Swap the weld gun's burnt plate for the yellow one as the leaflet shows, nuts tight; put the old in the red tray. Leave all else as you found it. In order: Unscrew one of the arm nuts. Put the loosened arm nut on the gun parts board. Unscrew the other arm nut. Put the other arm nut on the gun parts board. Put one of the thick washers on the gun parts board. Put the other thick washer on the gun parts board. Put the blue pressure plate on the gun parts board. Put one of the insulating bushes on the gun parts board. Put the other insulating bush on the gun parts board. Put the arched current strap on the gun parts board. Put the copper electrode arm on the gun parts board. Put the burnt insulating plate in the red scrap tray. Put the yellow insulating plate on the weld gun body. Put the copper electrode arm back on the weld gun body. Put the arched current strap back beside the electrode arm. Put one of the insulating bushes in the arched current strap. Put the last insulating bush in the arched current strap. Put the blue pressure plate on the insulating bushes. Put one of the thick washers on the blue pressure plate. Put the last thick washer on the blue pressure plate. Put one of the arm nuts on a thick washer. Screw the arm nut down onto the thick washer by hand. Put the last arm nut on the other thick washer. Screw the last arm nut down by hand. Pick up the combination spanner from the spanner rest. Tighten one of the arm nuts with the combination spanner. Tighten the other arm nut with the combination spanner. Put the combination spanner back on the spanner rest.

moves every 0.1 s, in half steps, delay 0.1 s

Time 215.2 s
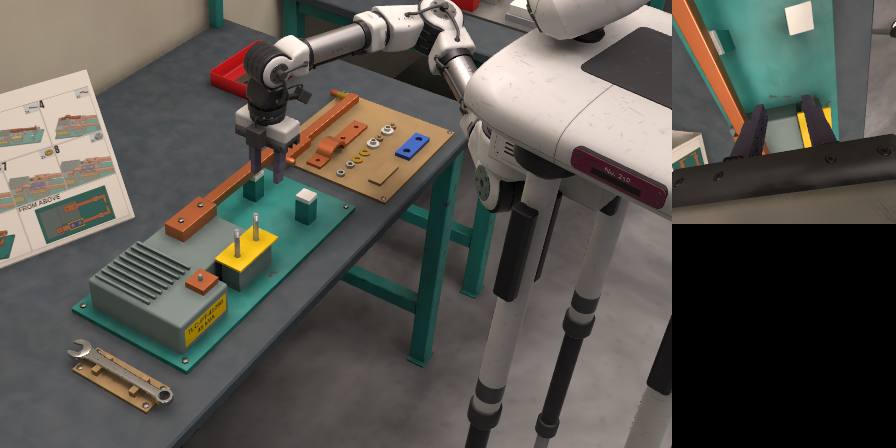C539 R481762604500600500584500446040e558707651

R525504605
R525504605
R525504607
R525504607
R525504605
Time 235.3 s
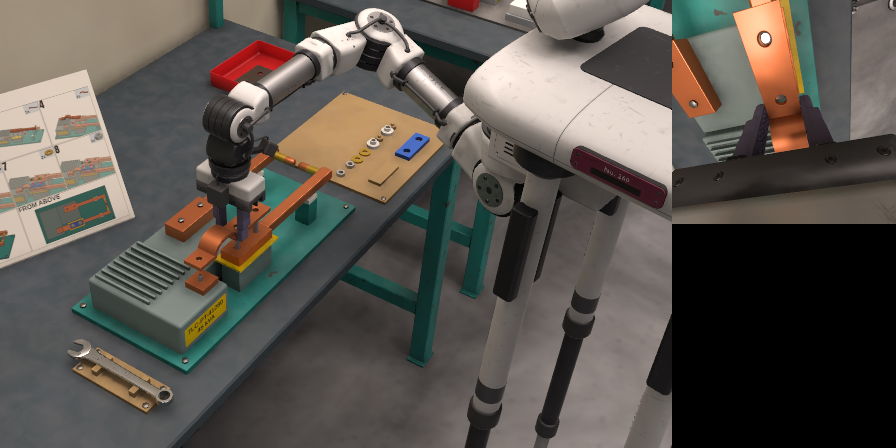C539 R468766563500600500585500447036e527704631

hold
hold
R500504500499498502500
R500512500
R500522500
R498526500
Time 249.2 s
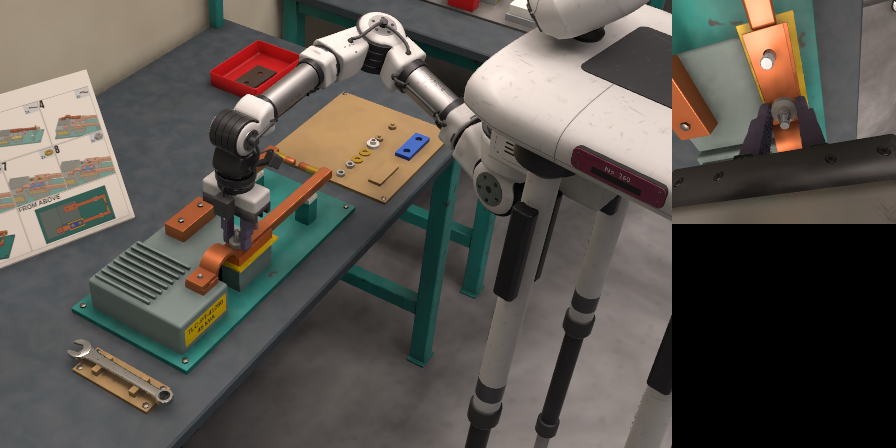C539 R470774566500600500585500447027e528708634

R500504500500500500513
hold
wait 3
R502504500
R502498500
R502486500
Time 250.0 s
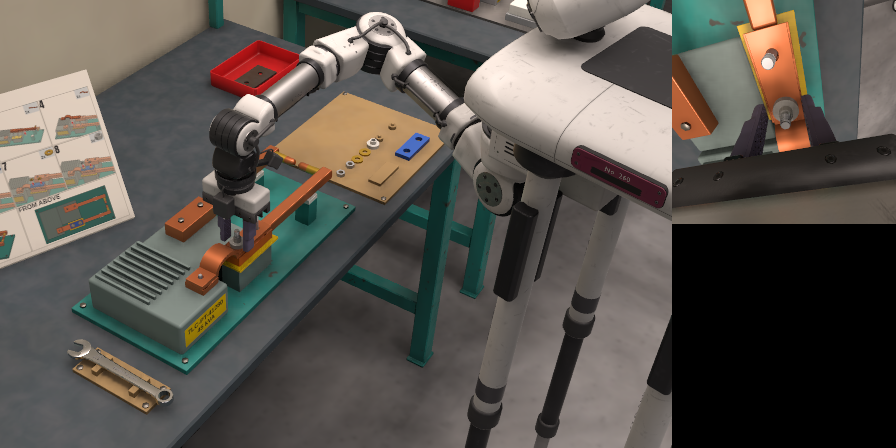C539 R470774566500600500585500447039e528708634

R500466500
R500446500
R510444514
R525458543
R540478573
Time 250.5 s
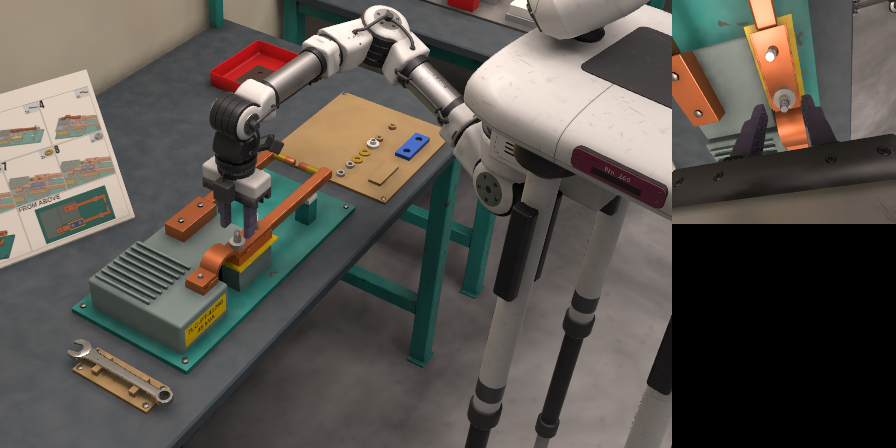C539 R470765567500600500585500447040e530703634

R551492593
R555502600
R557506602
R557506602
R557504602
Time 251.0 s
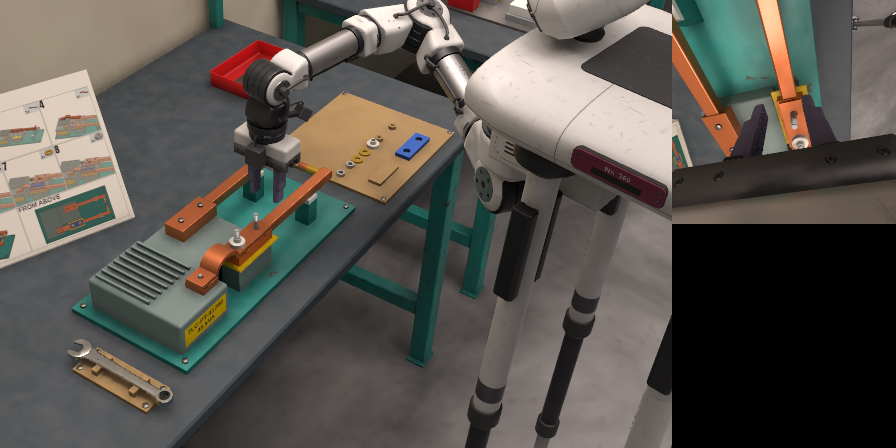C539 R483762589500600500585500447040e552704648

R557504602
R557504602
R557504602
R555504602
R555504600
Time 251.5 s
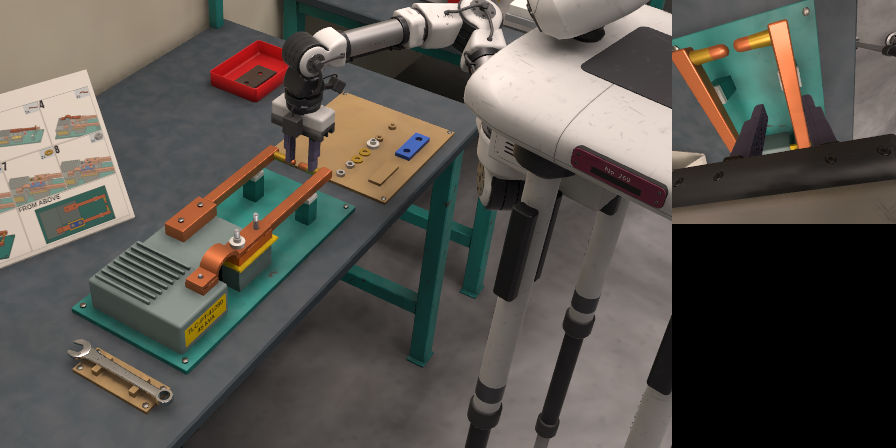C539 R498763615500600500585500447040e578708656

R557504602
R557504602
R557504602
R557504602
R557504602
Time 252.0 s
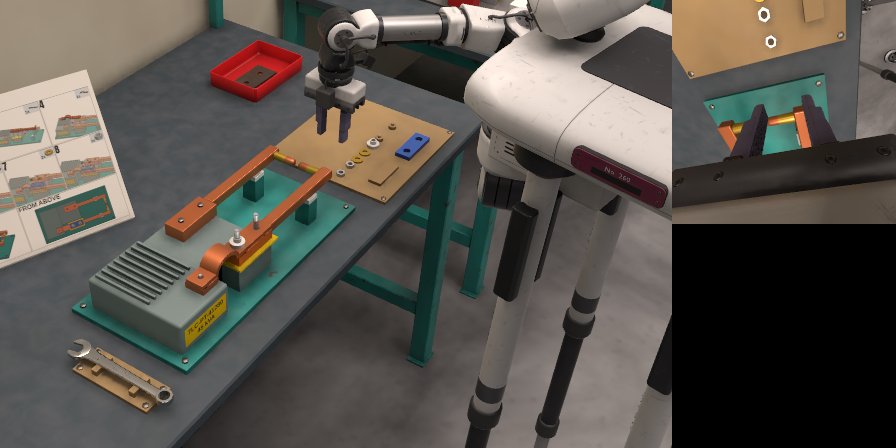C539 R512764641500600500585500447040e601714656

R557506602
R557508602
R554518598
R551536593
R543562576
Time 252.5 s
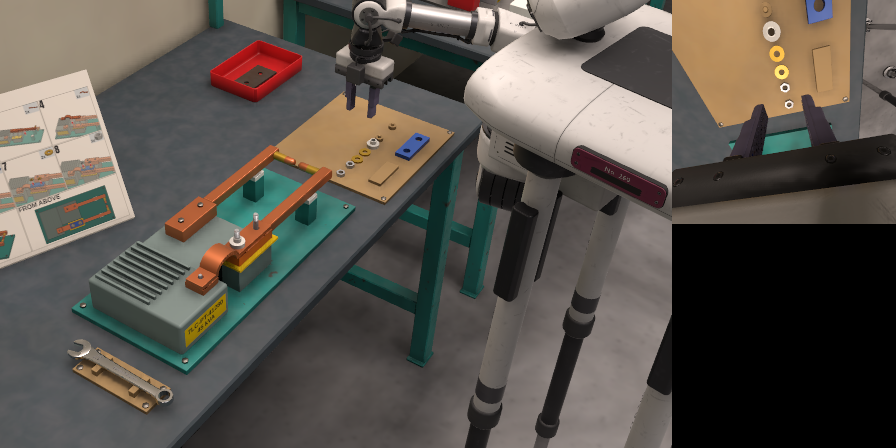C539 R527766667500600499585500447040e615719654

R531586554
R518590533
R508572515
R501542504
R500518500
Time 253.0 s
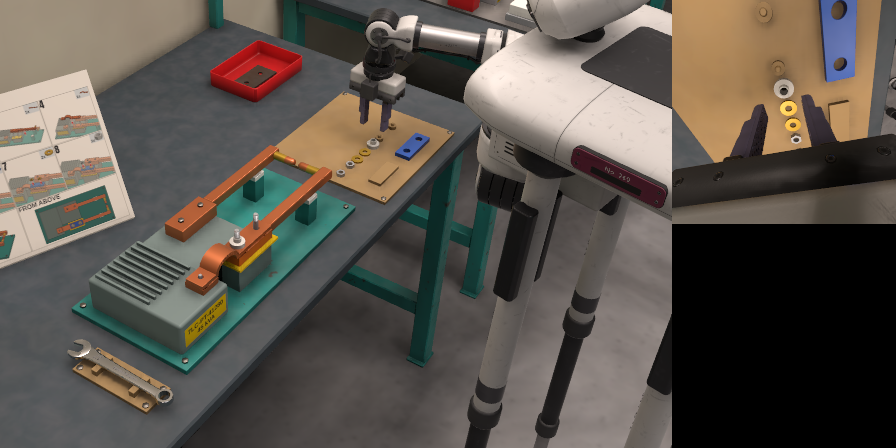C539 R534785679500600499585500447040e620729653

hold
hold
hold
R500506500
R502514500
R502526500e504518499
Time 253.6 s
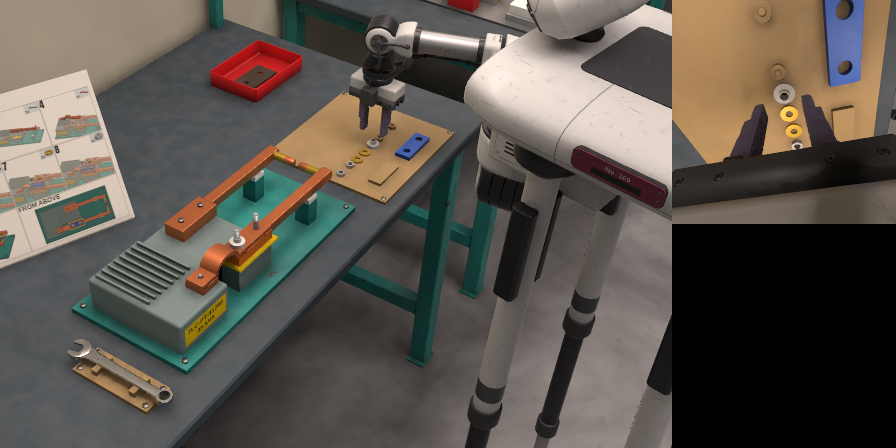C539 R534788679500600500585500447040e620730653

R502534501
R503534503
R502528501
R500524500
R500518500
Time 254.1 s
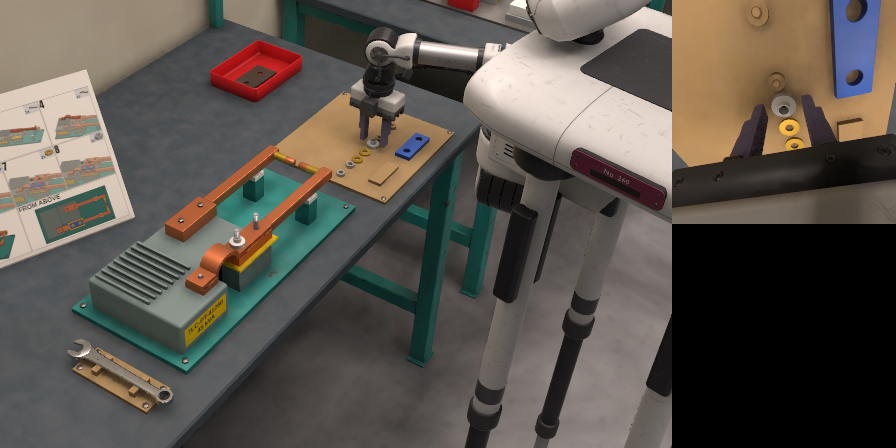C539 R534795680500600499585500447040e621734653

hold
R500502500
R500502500500500500460
hold
hold
hold
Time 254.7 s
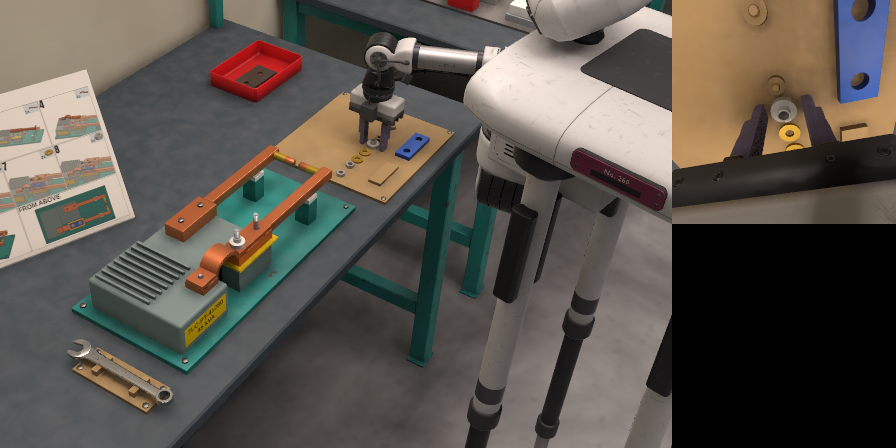C539 R534797680500600500585500447036e621735653

hold
hold
R500500500
R500494500
R500484500
R500472500
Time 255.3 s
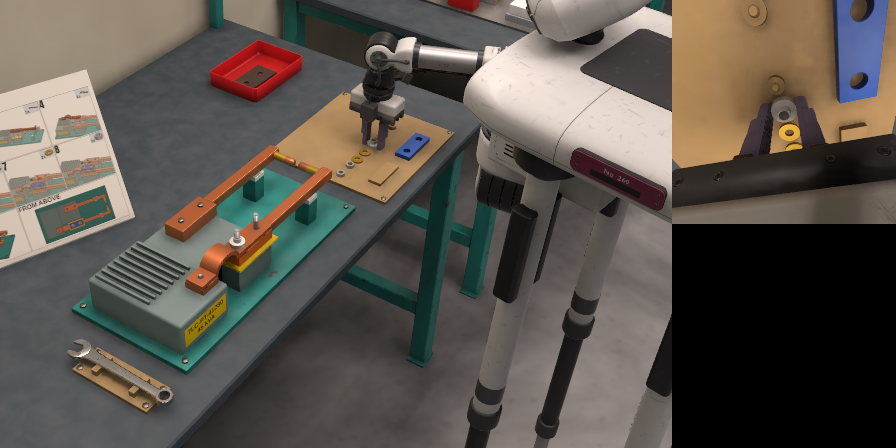C539 R534796680500600500585500447027e621735653

R498454500
R498428499
R496408493
R492398485
R482404467
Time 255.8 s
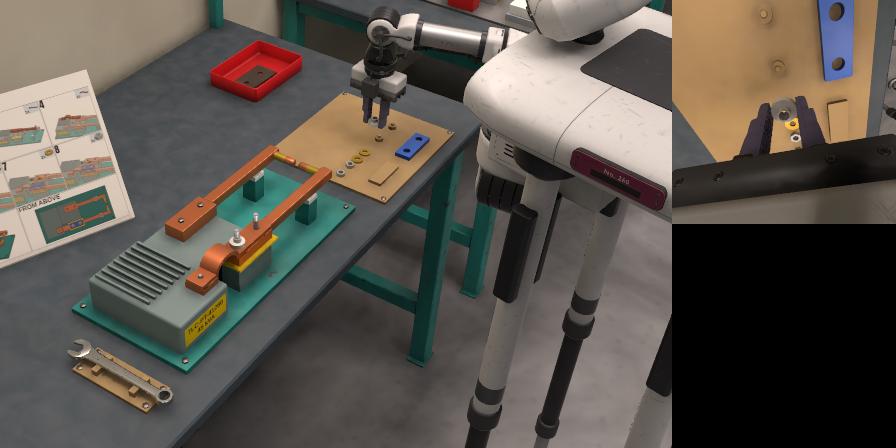C539 R534780679500600500585500447027e621727653

R469418446e480460503
R458442426e471472507
R451468413
R449488405
R446496404
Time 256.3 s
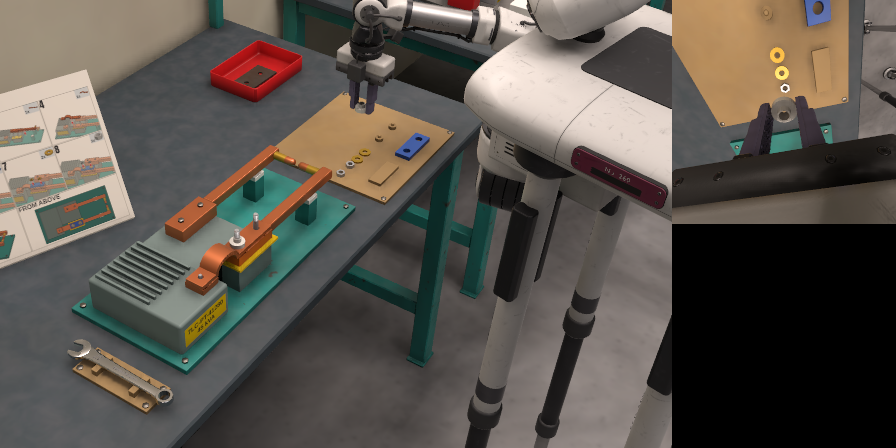C539 R525764662500600500585500447027e615718654

R446500404
R446502404
R446500404
R446500404
R446500404
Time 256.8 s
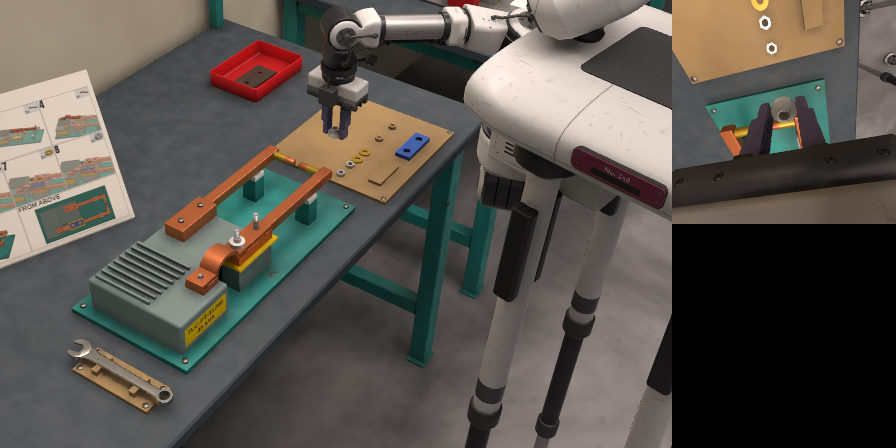C539 R511763638500600500585500447027e600714656

R446500404
R446500404
R446500402
R448500403
R448500403
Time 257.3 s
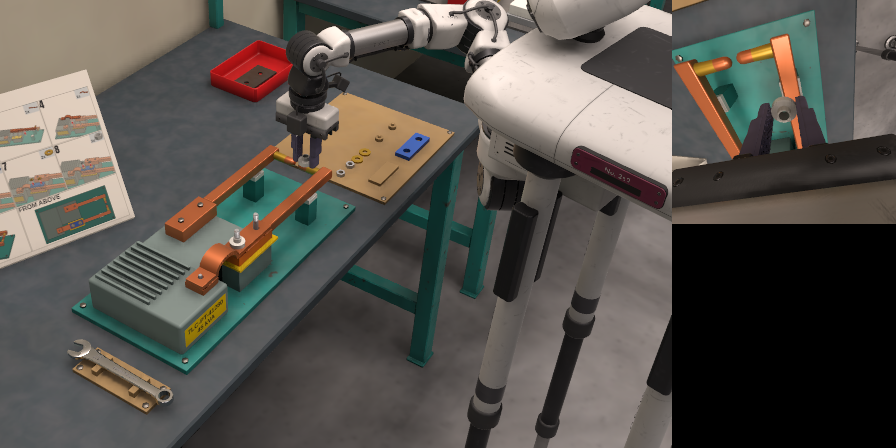C539 R497764613500600500585500447027e578709656

R446500404
R446500404
R446498404
R449500405
R456500418
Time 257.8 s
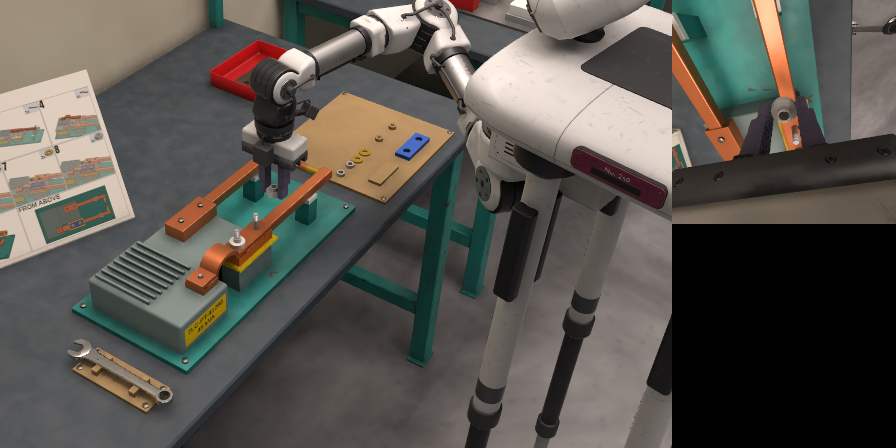C539 R483764588500600500585500447027e553705649

R467500440
R480500466
hold
hold
R500498500
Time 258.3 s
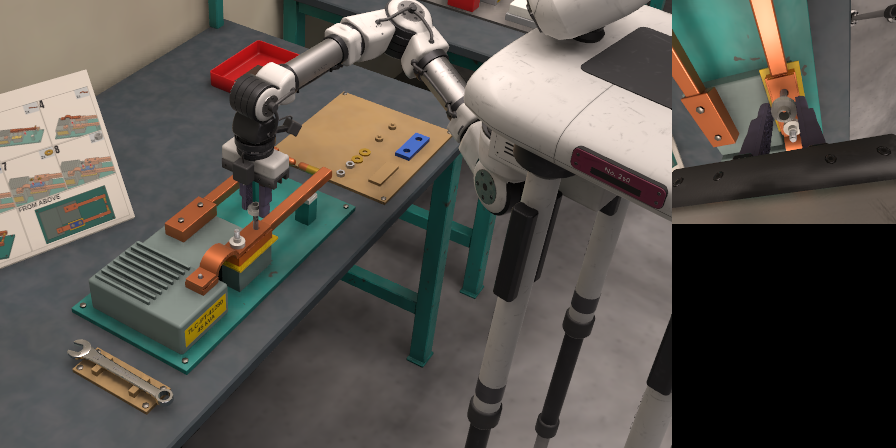C539 R477764577500600500585500447027e540703641

hold
R500502500
R500508502
R500512502
R500512500
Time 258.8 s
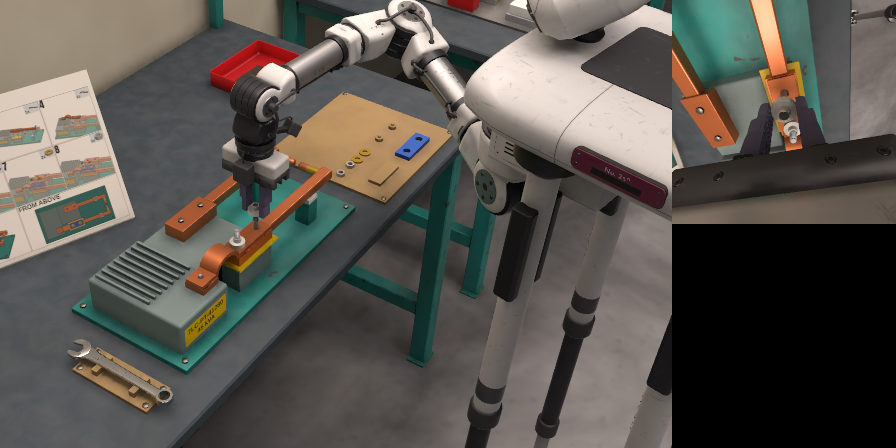C539 R477765577500600500585500447027e540704642

R500510500
hold
hold
hold
R500508500
R500516500
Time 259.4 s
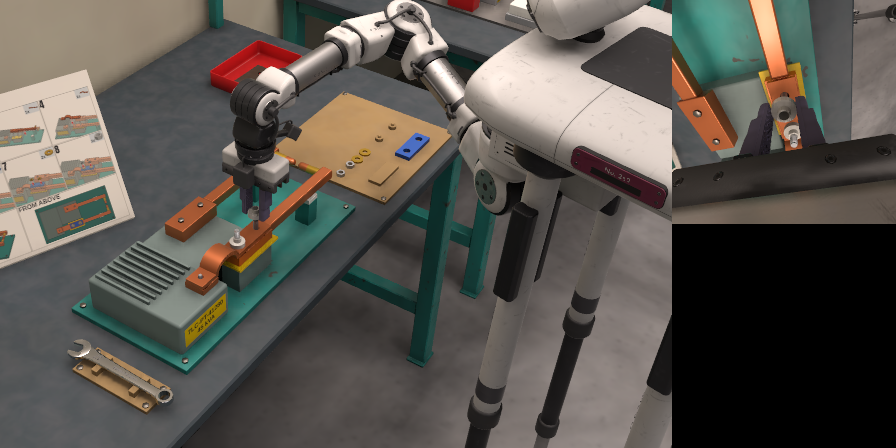C539 R477766577500600500585500447027e540704642

R500528500
R500532500
R500528500
R500520500
R500512500
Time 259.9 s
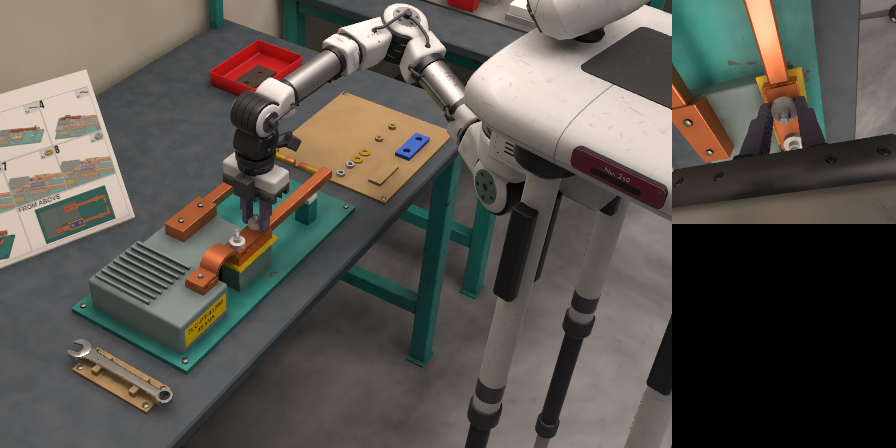C539 R477772577500600500585500447027e539707642

hold
hold
R500502500500500500513
hold
hold
hold
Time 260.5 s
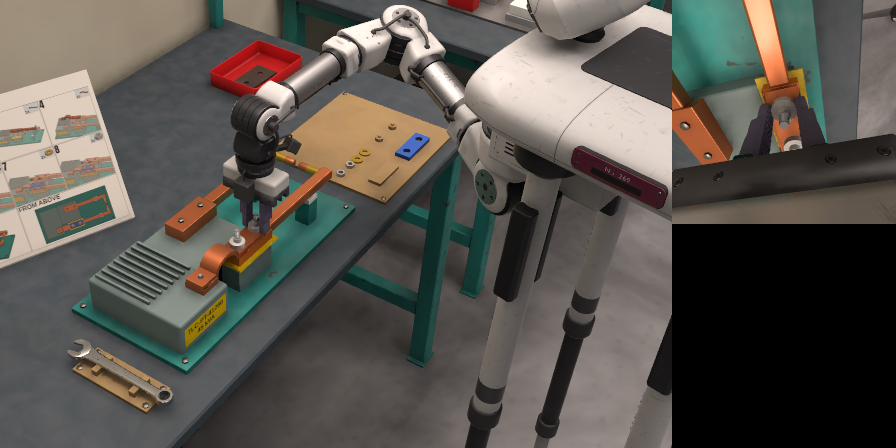C539 R477773577500600500585500447029e539708643

hold
hold
R500494500
R500482500
R500464500
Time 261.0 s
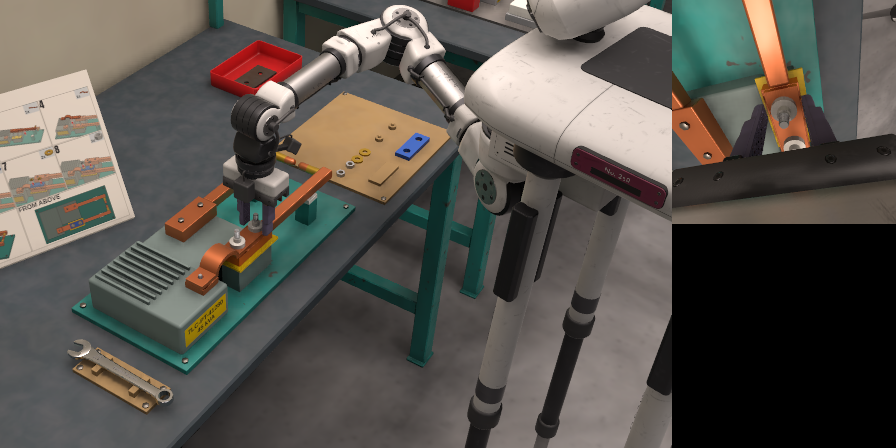C539 R477773577500600500585500447040e539708643

R500448500
R511446514500500500510
R532458540
R551478566
R563494584
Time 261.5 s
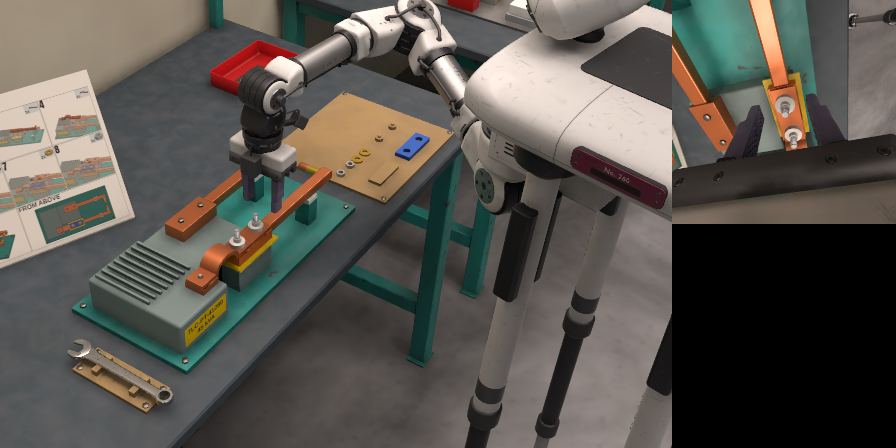C539 R481762583499600500585501447050e545703644

R568502589500500498500
R569504591
R569506593
R571506592
R571506592
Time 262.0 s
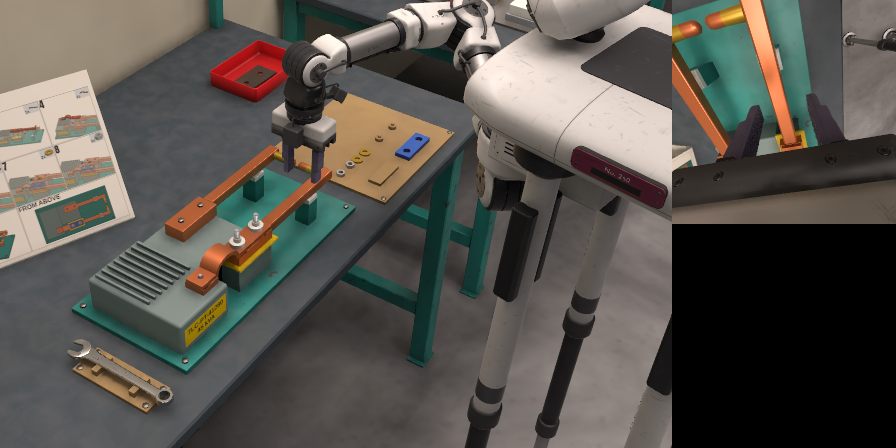C539 R499762605500600500585500447050e571706654

R569504593
R569504593
R571504590
R571504590
R571504592
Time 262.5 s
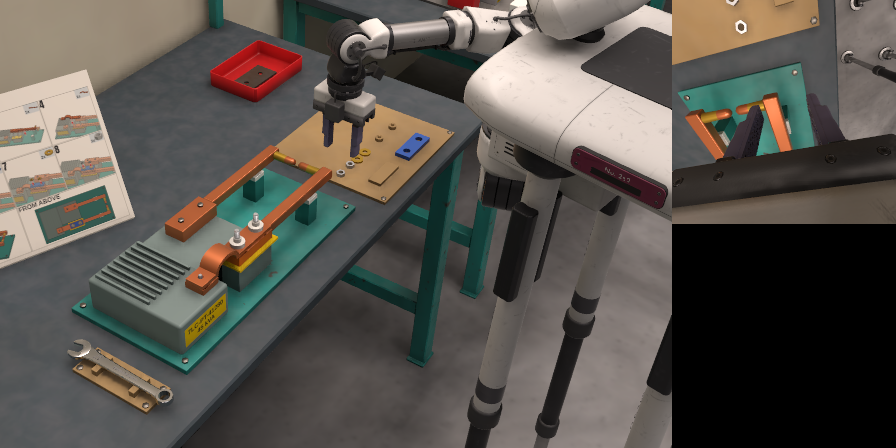C539 R517763629500600500585500447050e600712656

R569504593
R569504593
R571504592
R571504590
R571506590e559506472
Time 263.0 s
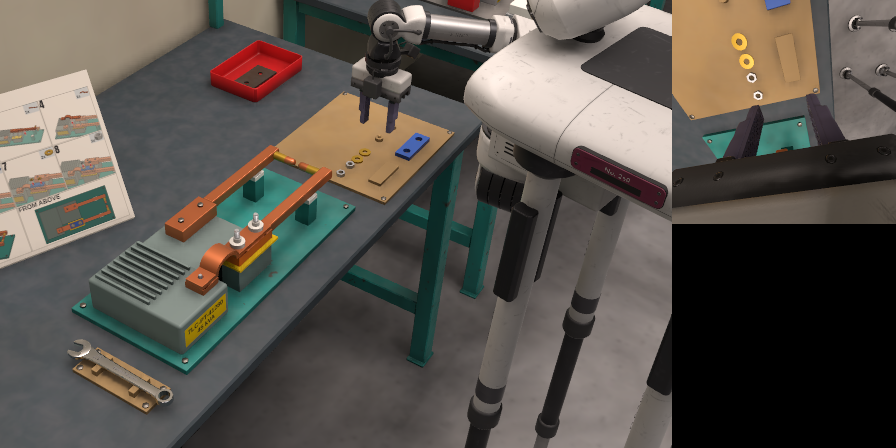C539 R535764652500600500585500447050e623719651

R569510593e552490469
R566522587e547498472
R562544580e540518478
R550570564
R533592546
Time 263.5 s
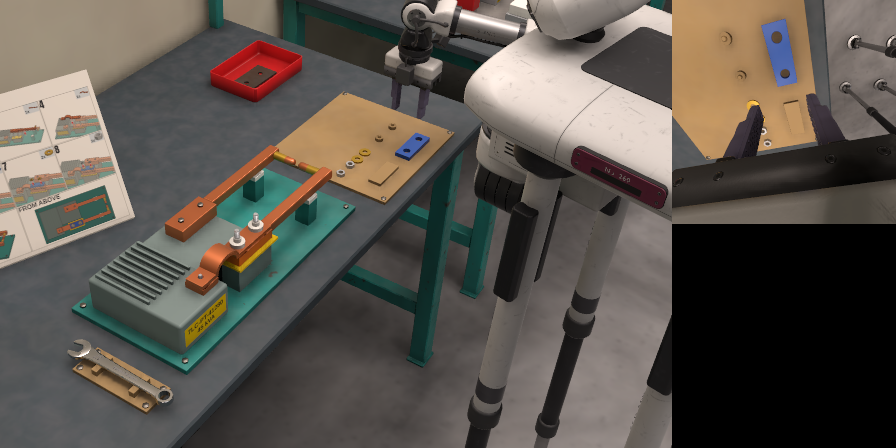C539 R552771674500600499585500447050e636721644

R518590524
R509572510
R502542501
R500518498
hold
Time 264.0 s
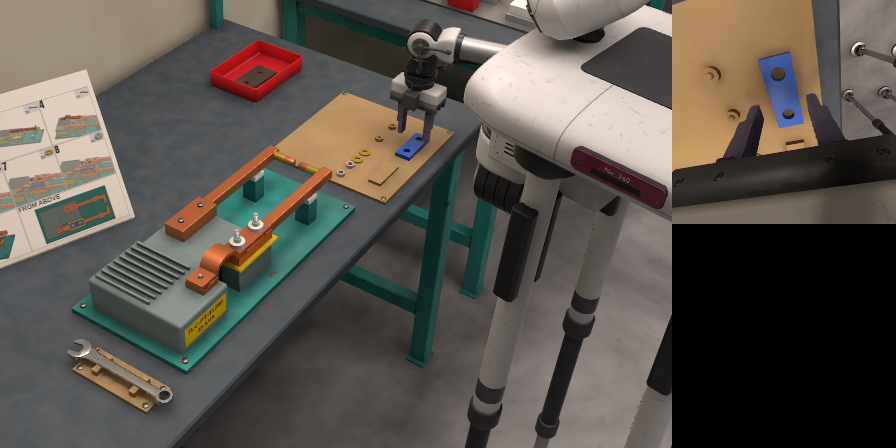C539 R556789678500600499585500447050e639731643

hold
R500506502
R500514502
R503524503
R503530503
R503534503
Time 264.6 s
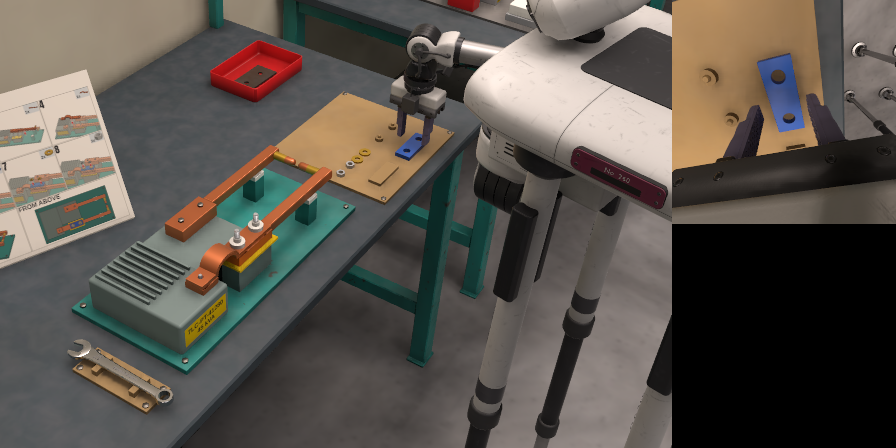C539 R556791679500600500585500447050e639732643

R500532502
R500520500
hold
hold
R500504498500500500460
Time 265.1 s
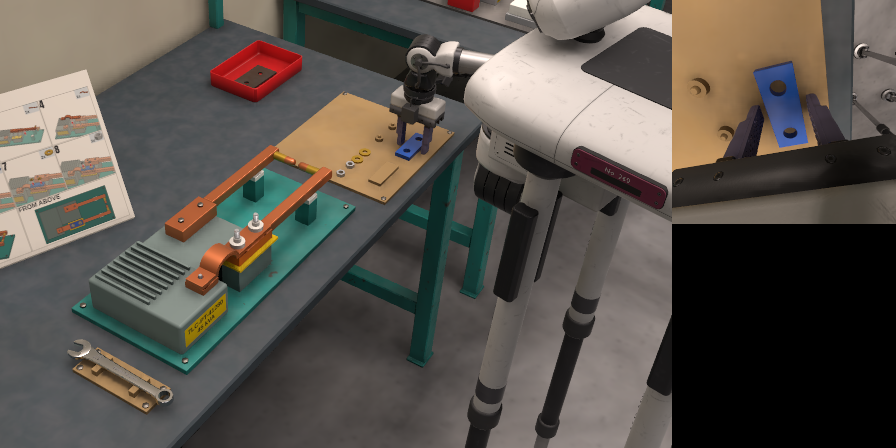C539 R556797679500600500585500447050e639735643

R500504498500500500460
R500504498500500500460
hold
R500504500500500500460
R500504500500500500464
R500502500
R500498500
R500490500
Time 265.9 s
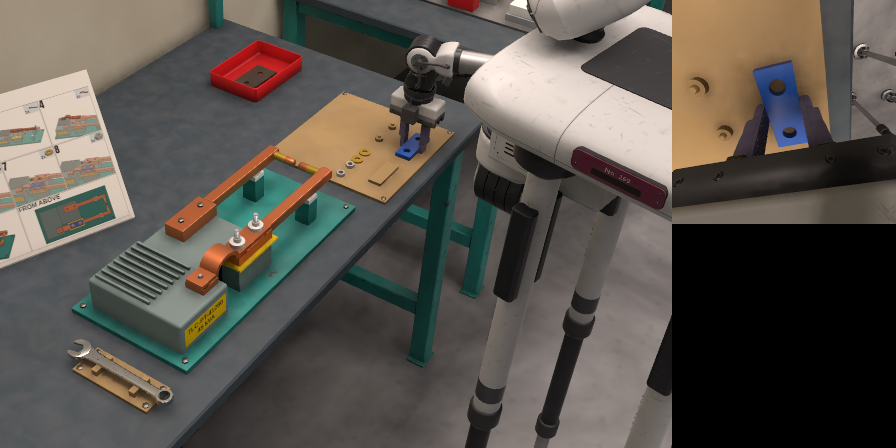C539 R556797679500600500585500447036e639735643

R500478500
R500462500
R500436500
R498410499
R491394490
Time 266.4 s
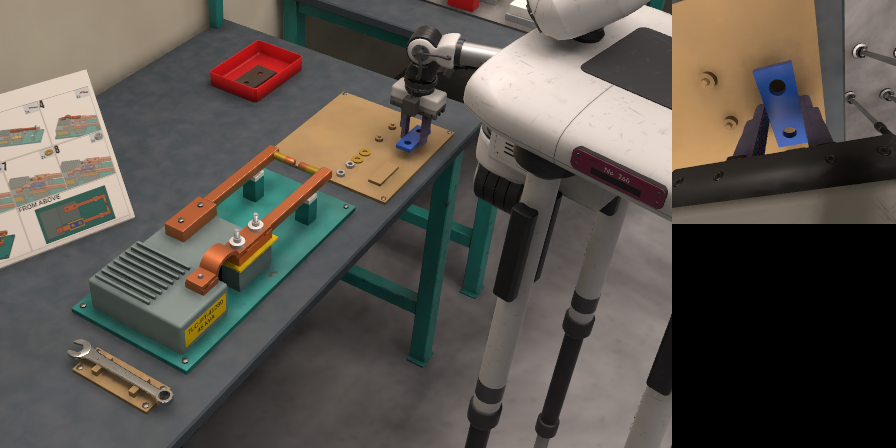C539 R556790679500600500585500447036e639731643

R480392476e488454503
R465408455e481458507
R450430436
R438460420
R432480411
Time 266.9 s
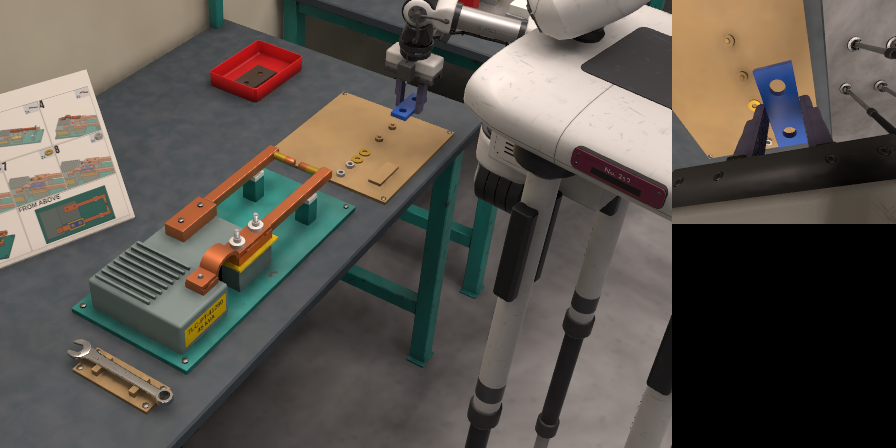C539 R550766671500600501585500447036e635719644

R431494407
R431498407
R429500408
R429500410
R429498408
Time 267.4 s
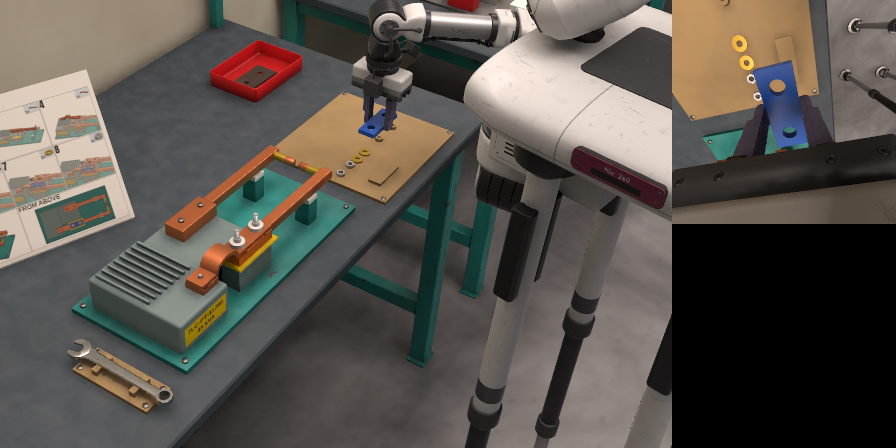C539 R532763648501600501585500447036e621713650

R431498407
R431498407
R431500407
R429498408
R429498408
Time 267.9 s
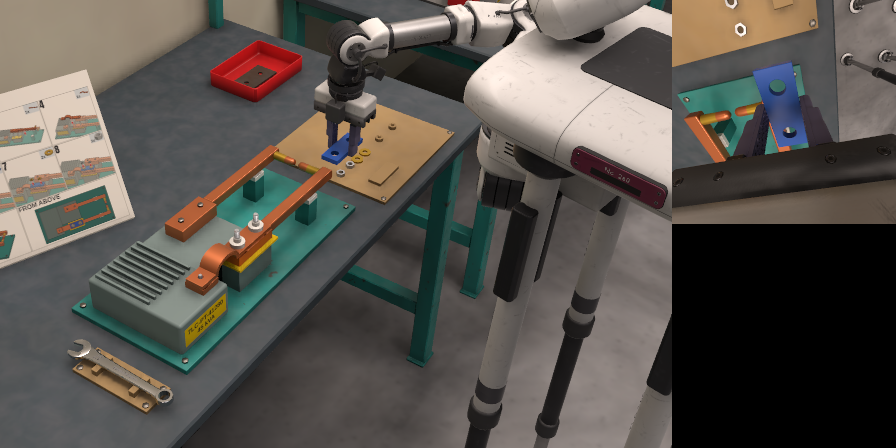C539 R514764624501600501585500447036e598707655

R431498409
R431500409e384514497
R431498407e381524491
R431498407
R431498407
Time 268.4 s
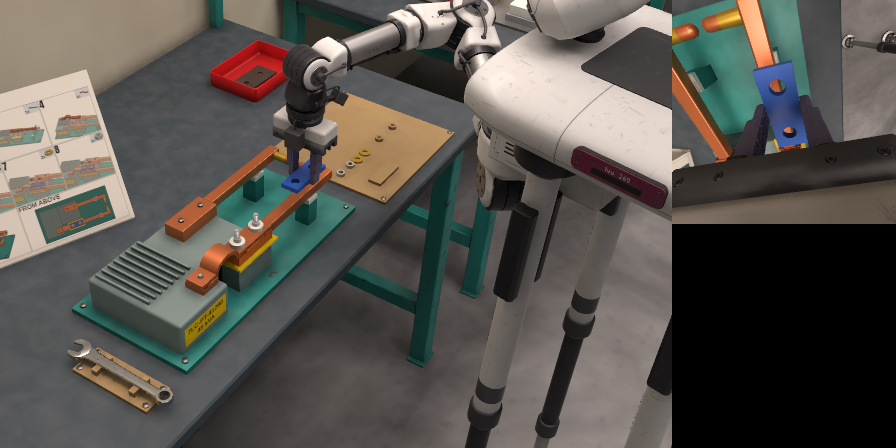C539 R496764601500600500585500447036e568706654

R431498407
R431498409499500502500
R435498415
R449498432
R464498453
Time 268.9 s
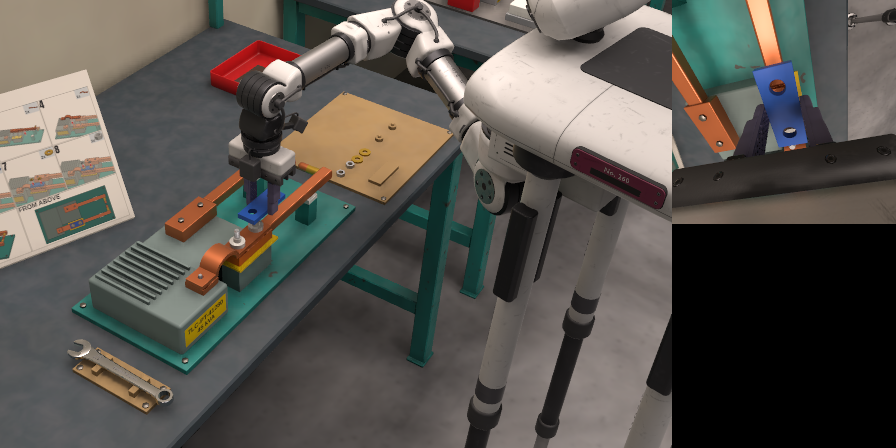C539 R478764578500600500585500447036e541704642

R480498478
R494498493
hold
hold
R500506502
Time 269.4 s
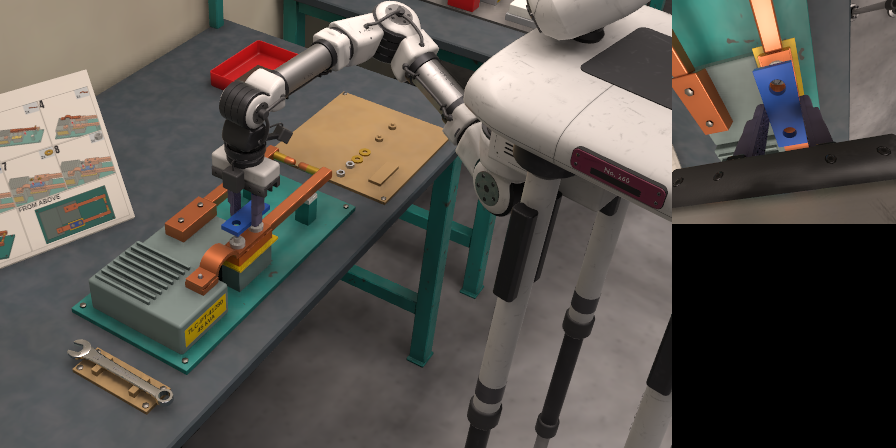C539 R473764571500600500585500447036e535703638

R501514504
R501524504
R500528502
R500524500
R500518500
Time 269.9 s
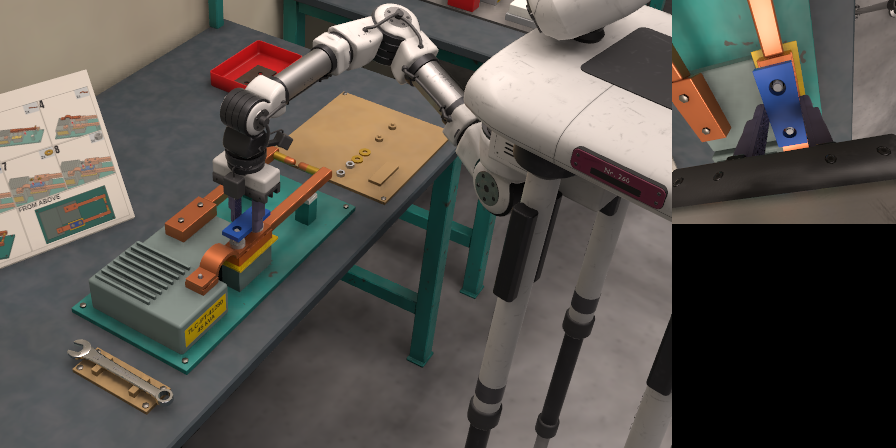C539 R473768572500600500585500447036e534705638

R500514500
R500516500
hold
hold
hold
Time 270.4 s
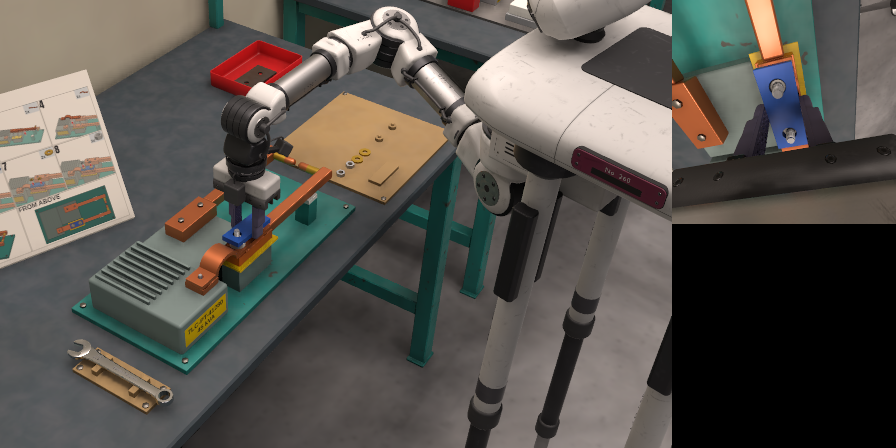C539 R473771572500600500585500447036e534707639

hold
R500504500498500500515
hold
hold
hold
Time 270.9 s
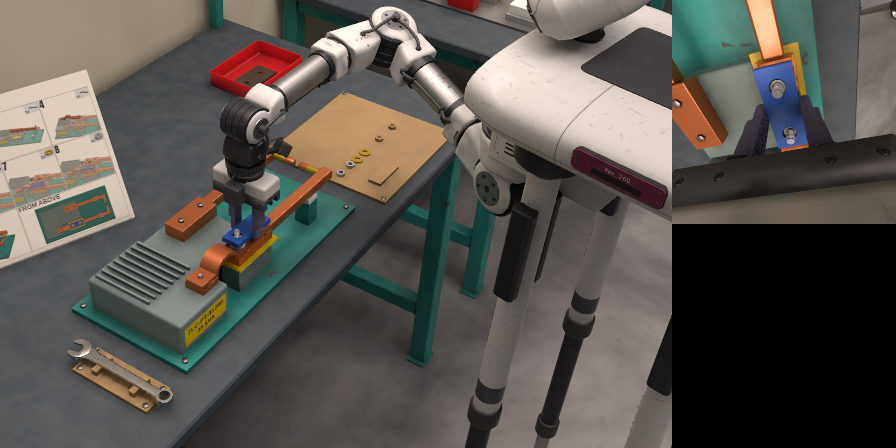C539 R473771572500600501585500447041e534707638

hold
hold
R500496498
R500488498
R500472500
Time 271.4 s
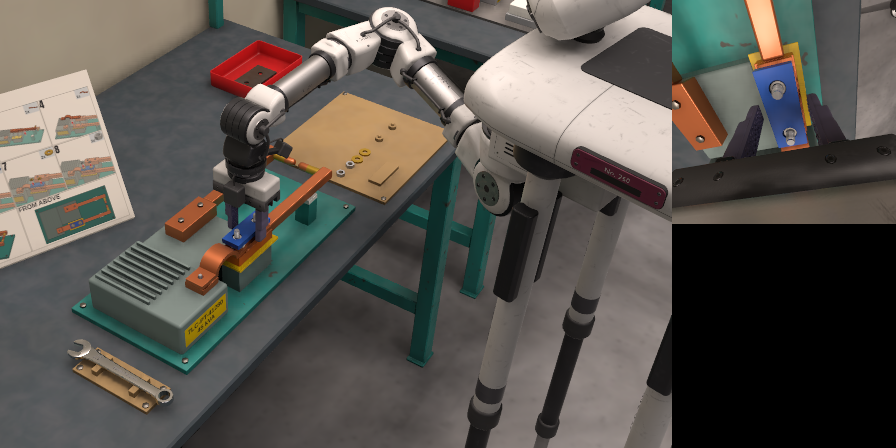C539 R473772572500600500585500447051e534707639

R500458500
R510454516500500500485
R525464543
R540478573
R548494591
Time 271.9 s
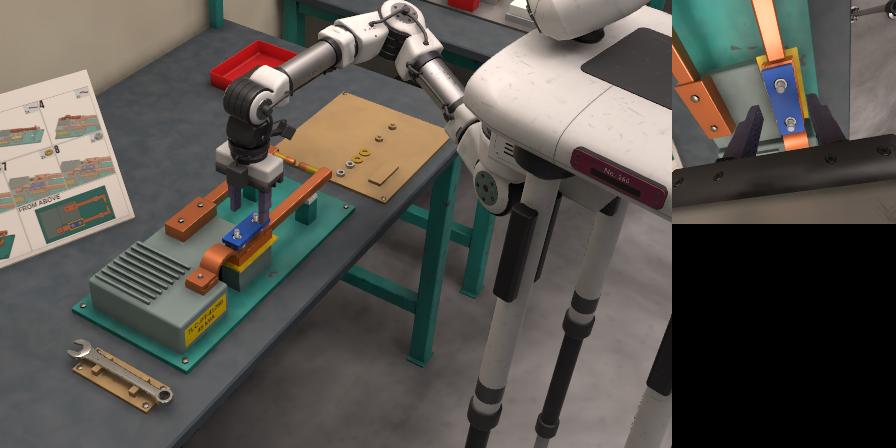C539 R475763575500600500585500447051e539703640

R555502600
R555506602
R555506602
R555506600
R557504602
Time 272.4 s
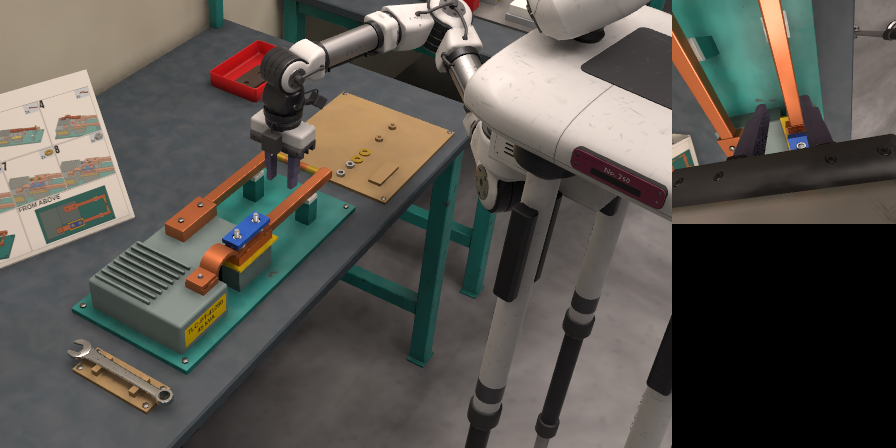C539 R489762600499600500585500447036e563706652

R557504602
R555504602
R555506600
R555506602
R557506602
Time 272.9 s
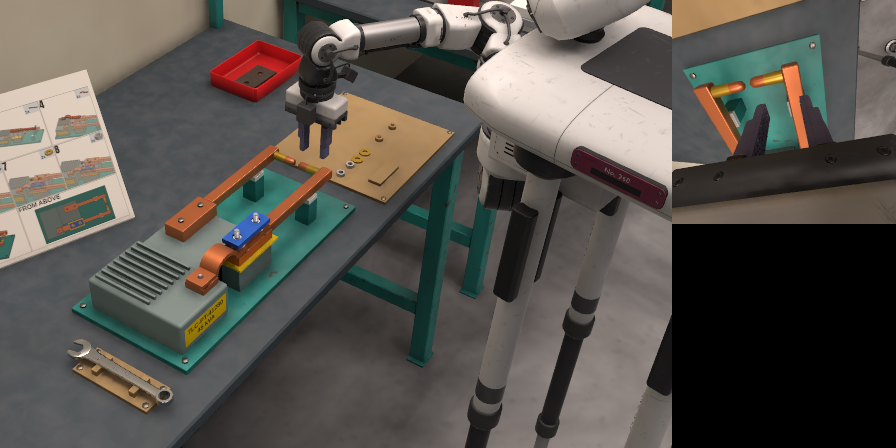C539 R503763626499600500585500447036e588711657

R557504602
R555504602
R555506602
R555512600
R553528594
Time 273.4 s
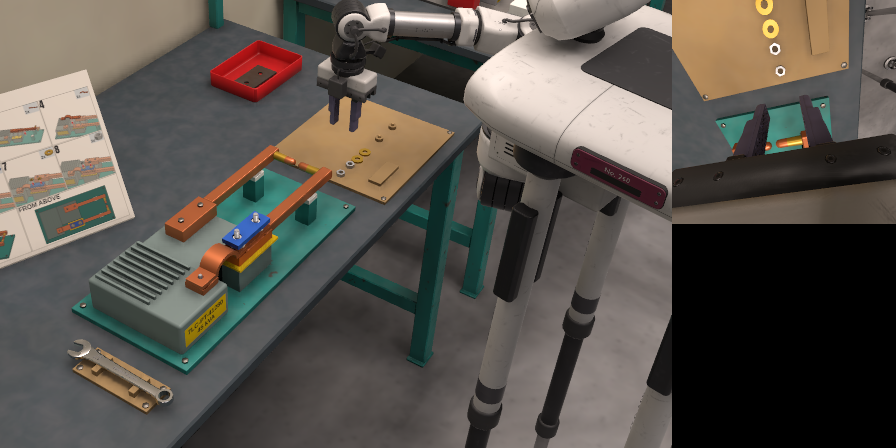C539 R518765652500600499585500447036e608716655

R547550585
R537576567
R525596543502500500500
R511594522
R504572507
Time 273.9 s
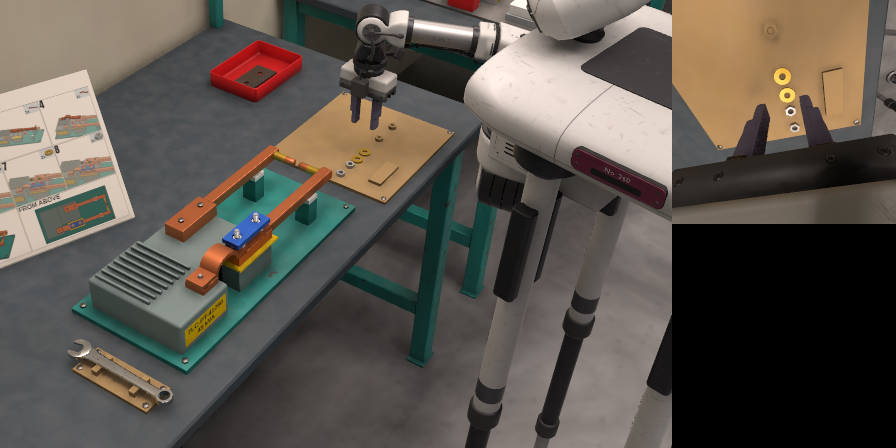C539 R529780671500600499585500447036e617726654

R500542502
R500518500
R500504500
hold
hold
R500504500
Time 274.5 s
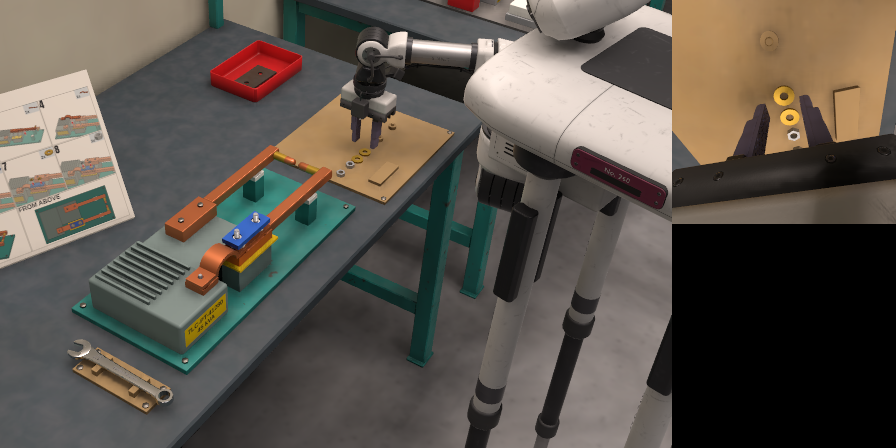C539 R529790672500600500585500447036e618731654

R502512500
R502522501
R503526503
R503528503
R502526501
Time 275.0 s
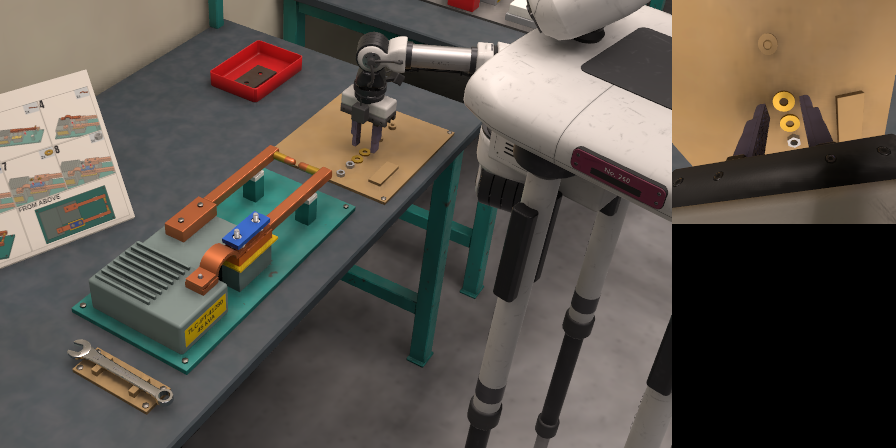C539 R529794672500600500585500447036e618733654

R500516500
hold
R500504500500500500464
hold
hold
hold
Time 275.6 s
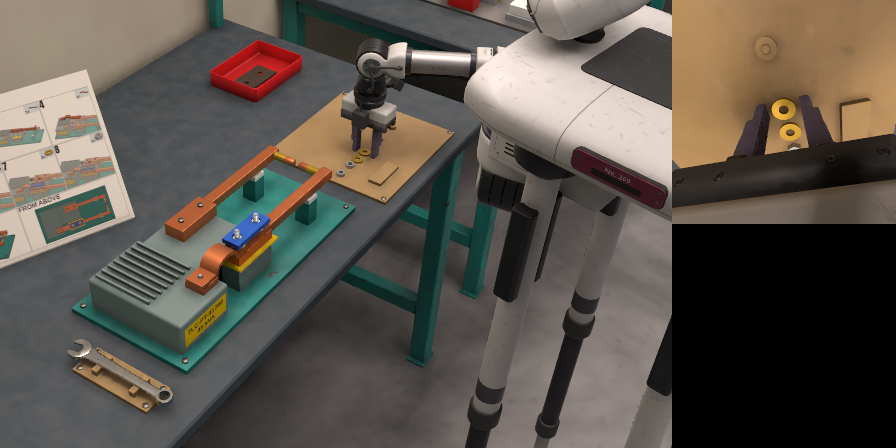C539 R530797673500600500585500447036e618734654

hold
hold
R498502500
R498498500
R498490500
R500478498
